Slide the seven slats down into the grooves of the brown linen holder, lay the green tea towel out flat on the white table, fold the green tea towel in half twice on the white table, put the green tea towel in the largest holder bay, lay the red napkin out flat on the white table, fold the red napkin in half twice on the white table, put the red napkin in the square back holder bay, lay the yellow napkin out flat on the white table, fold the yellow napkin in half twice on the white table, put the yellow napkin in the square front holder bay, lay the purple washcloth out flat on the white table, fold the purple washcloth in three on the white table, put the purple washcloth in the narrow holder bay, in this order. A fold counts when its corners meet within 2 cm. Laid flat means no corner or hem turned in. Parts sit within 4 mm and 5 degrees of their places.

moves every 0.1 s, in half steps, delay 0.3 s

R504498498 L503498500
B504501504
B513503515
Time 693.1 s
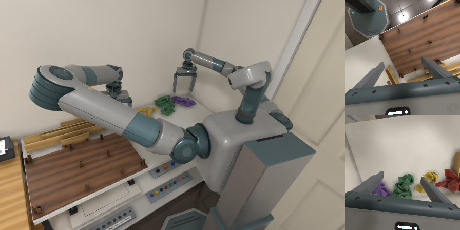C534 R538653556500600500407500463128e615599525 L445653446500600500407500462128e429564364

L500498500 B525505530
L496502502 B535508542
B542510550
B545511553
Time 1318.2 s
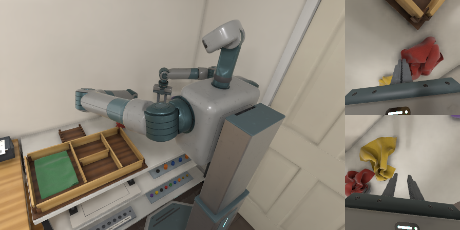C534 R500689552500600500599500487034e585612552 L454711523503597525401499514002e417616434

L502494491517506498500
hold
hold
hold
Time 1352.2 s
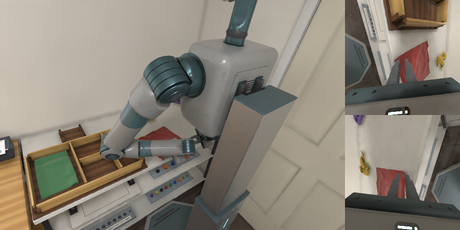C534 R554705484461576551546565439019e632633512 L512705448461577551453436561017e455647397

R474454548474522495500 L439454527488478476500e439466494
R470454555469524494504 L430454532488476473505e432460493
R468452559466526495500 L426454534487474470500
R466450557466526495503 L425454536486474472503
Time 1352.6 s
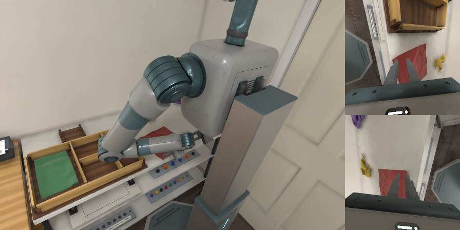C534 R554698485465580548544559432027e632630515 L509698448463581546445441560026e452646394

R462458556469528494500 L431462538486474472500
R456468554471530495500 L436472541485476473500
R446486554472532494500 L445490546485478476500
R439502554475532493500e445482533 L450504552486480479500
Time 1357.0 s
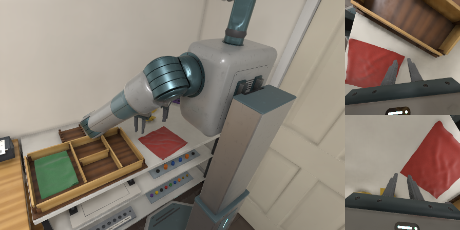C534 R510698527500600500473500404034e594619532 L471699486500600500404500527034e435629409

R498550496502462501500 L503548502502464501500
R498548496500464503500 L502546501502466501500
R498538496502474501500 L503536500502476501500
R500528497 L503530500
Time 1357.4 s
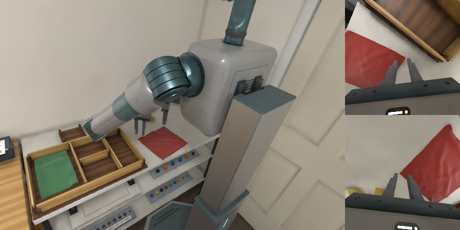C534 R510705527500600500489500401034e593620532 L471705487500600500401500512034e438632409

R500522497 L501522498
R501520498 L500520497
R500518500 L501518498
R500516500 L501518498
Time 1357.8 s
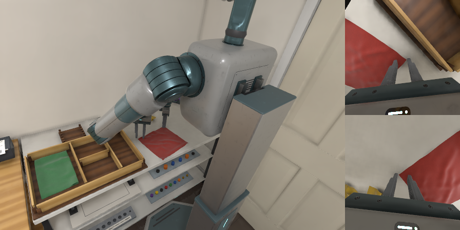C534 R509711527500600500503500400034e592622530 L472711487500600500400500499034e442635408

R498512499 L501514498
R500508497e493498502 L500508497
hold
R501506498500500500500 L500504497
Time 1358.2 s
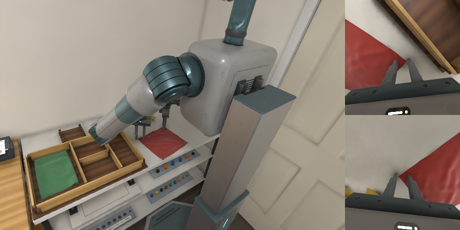C534 R510715527500600500503500400034e591623529 L471715487499600500400499499034e443636408

R500506497500500500497 L501504498500500500497
hold
R501506498500500500500
hold
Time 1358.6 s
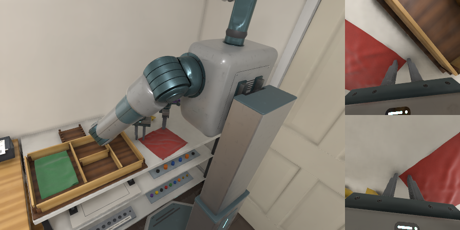C534 R509715527500600500504500400033e591622530 L471715487500600500400500499034e443636408

R500506497500500500496 L501504498499500502496
hold
R500506497502500501495 L502504501500500500495
R498506496 L502504501500500500500
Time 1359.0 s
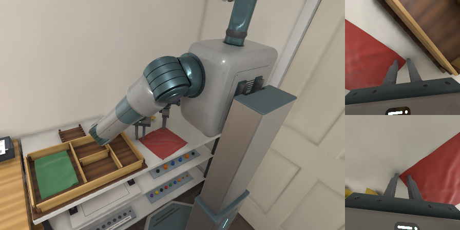C534 R509715526500600500504500400026e590622530 L472715488500600500400500499027e443636408

R498506496503500500495 L502504501500500500495
hold
R498506496500500500495 L503504500500500500495
L504504501
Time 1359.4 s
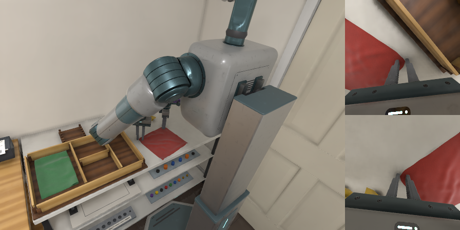C534 R509715526499600500504500400017e590622530 L472715488500600500400500499017e443636408

R498506496500502500497 L504504501500500500497
L503504502
R498506496500500500495 L502504501500500503495
L502504501
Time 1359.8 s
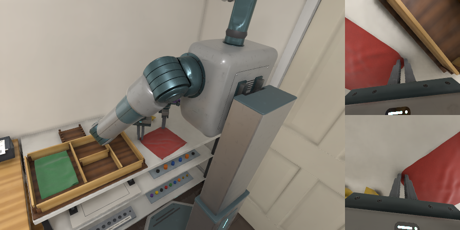C534 R509715526500600500504500400012e590623530 L472715488500600500400500498012e443636408

L503504500
L503504500500500500500
L501504498
hold
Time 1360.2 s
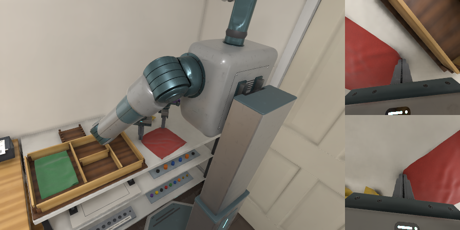C534 R508715526500600500504500400002e589623529 L473715489499600500400499498002e444637409

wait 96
R501504498 L501502498
R501502498 L500498500
R500498500 L499494502
R499492502 L498490503
R499488504 L496486505
R500486507502502501500 L496484509500502500500
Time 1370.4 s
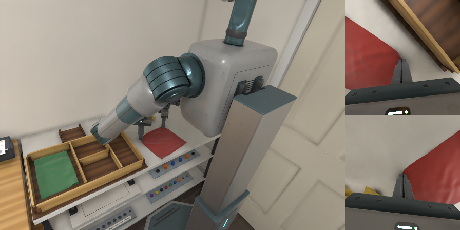C534 R508715526500600500504500400002e589623530 L473715489499600500400499498002e444637409

R499488512502506501500 L493486515500504500500
R501492516501508498500 L493490522500506500500
R500494520501508498500 L491494528500506500500
R500496520500508500500 L491496531500506500500
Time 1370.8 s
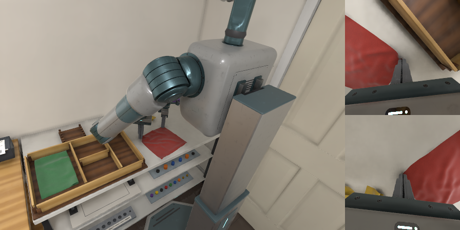C534 R508714526500600500504500400002e589622530 L472714490499600500400499498002e443636410

R501496521500508500500 L491496531500508500500
R501496521500508500500 L491494531502508501500
R503496522500508500500 L491494531502508501500
R503496522502510501500 L491494531502508501500
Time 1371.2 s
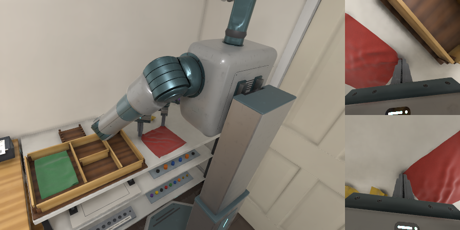C534 R508713530500600500499500400002e589621531 L470712494499600499400499502002e444634414

R503496522502510501500 L491496531500508500500
R501496521502508501500 L490496533500508500500
R501496521501508498500 L489496532500508500500
R500496520501508498500 L491496528
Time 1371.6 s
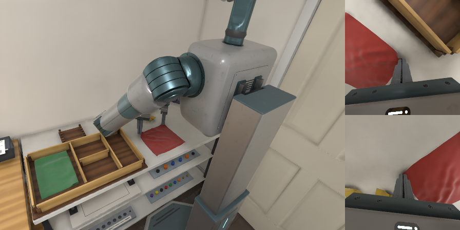C534 R508712534500600500494500400002e589621531 L469712500499600500400499507002e445632419

R501496516 L494496521502506501500
R500498510500504500500 L496496515e501486518
hold
R502498501500502500500
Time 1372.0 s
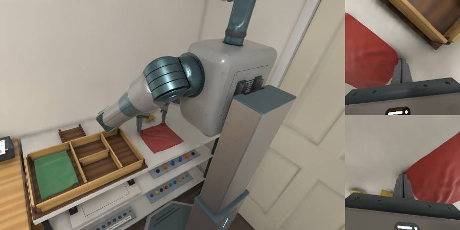C534 R508712538500600501489501401002e589620531 L467711505499600499401499511002e446630424

R501498498 L500498500
hold
hold
hold
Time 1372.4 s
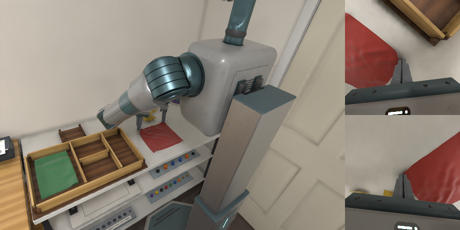C534 R508712539500600500487500401002e589620532 L467711508499600500401499513002e446629426

hold
R501492496500498500500 L502492494500504497500
R503484492500496500500 L503486492500506497500
R508472489502490501500 L507474488500512497500
R511464483502484501500 L511466483500516500500
R514458478500476500500 L514458478500524500500
R518456473500472500500 L517456475500528500500
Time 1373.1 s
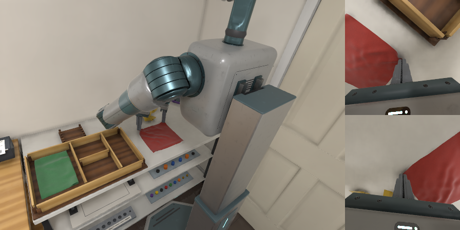C534 R508711539500600500488500401002e589620532 L467710507500600500401500514002e445628426

R520456470500468503500 L519458472503532500500
R523460467502466504500 L520462467504534501500
R522462464502466507500 L524466465507534500500
R525466461504466508500 L525468464510534500500
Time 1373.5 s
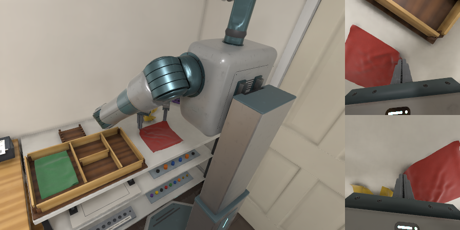C534 R510705536500600501500501400002e593617534 L469704505500600500403500526002e442627424

R526470459504466511500 L525472464510534500500
R529474459504464511500 L525474461512536501500
R529478459506464512500 L528478461512536501500
R529482459507464510500 L526482459513536503500
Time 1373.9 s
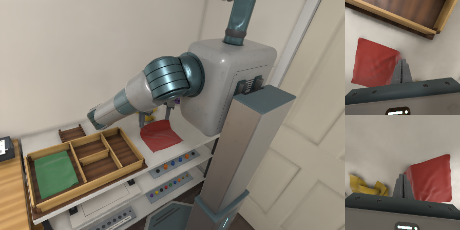C534 R514699531496600502519503402002e600614536 L473698500499600504410498544002e437626419

R531486456509464512500 L529486459516536502500
R530488455509464512500 L527488458516536502500
R530492455510464513500 L528492456516536505500
R530494455510464513500 L528496456516534505500
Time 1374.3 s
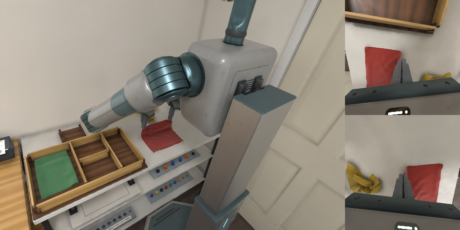C534 R519695524488599504539509408002e608612537 L477694493500599511422493562002e433625413

R530500455510464513500 L530502457515534507500
R531504456512466514500e546494492 L529506459515534507500
R528508456512466514500 L528510461517534508500
R530512457515466514500 L529512459517534508500
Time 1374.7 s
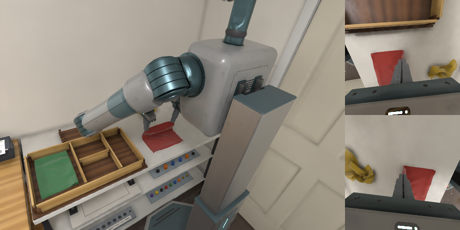C534 R523693517480598507556517419002e617611536 L482693487500598521436484575002e429626405

R527516458515466514500 L526516459518536509500
R526520459517466513500 L526518462520536510500
R526522459517466513500 L522522464520534513500
R526524462519466515500 L524524465520534513500
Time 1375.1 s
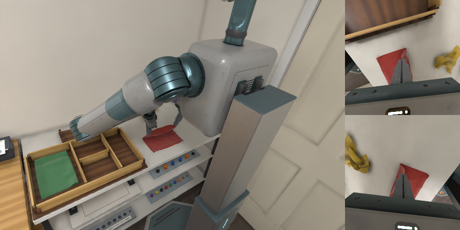C534 R528695510471595508570527434002e625611534 L486695480501595530453474585002e428627398

R524522465517468513500 L521524469519530512500
R520520470516472512500 L521520473517528511500
R517520475514476511500 L518518476516522509500
R514520478513480510500 L513518480514520508500
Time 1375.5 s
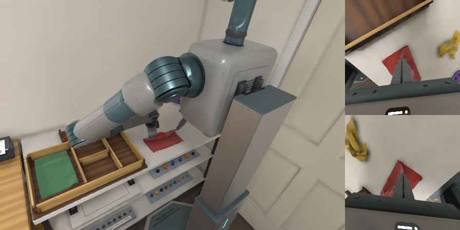C534 R533698504461592511578539452002e632612531 L491698474502592540473462588002e427628390

R512518481513484510500 L511518483514516508500
R511516483511484508500 L511516483511516508500e501502483
R509516484511486508500 L511516483511514508500
R511516486511486508500 L511516486511516508500
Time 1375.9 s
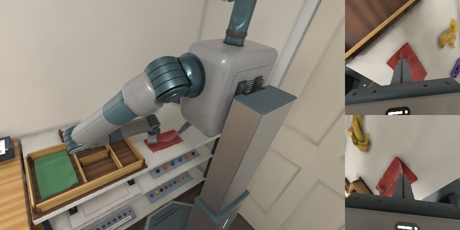C534 R536702500454588512581547466002e638614528 L493702471502588547487453588002e427629384

R511518486512486507500 L509518484511514508500
R511520486511486506500 L511520486510514507500
R508520486511486506500 L508520486508512509500
R507520488509488504500 L506518489507512508500
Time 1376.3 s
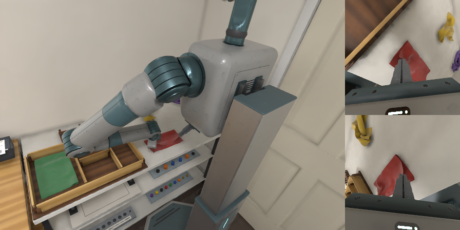C534 R538705497448584514581554478002e641615525 L495705468503584553499447584002e428630381

R506516492508490503500 L504516491505510506500
R503510492506494502500 L505512494505508504500
hold
hold
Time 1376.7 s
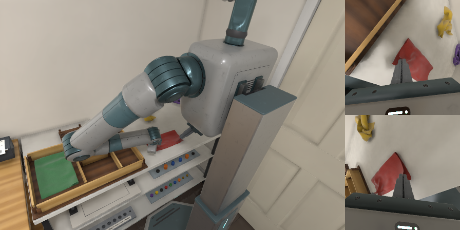C534 R539709495444582515581557488002e643616522 L497708466503582557508443581002e429632378

hold
hold
hold
hold
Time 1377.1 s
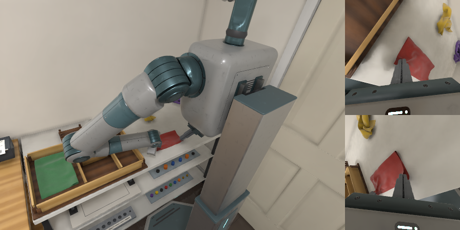C534 R540710494443581515581558492002e644617521 L497710466504581559512441580002e429632377

R500500500
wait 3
R501498498 L501498496
R502498497 L502498494
R504498495 L503500492
R505498494 L504500491
R506498492 L504500488
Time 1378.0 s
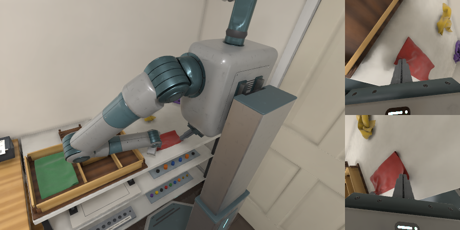C534 R540710495443581515581558491002e644617521 L497710466504581559512441580002e429632377

R506498492 L505500486
R506498492 L505500486
R506498492 L505500486
R506498492 L506500489
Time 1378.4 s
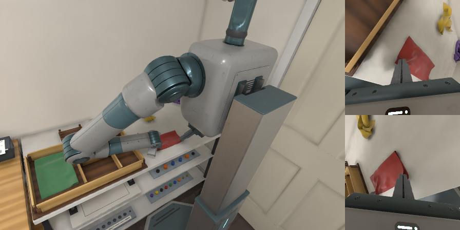C534 R540710494443581515581558491002e644617521 L498710464504581559512441580002e430632376

L504500491
hold
hold
R500500497
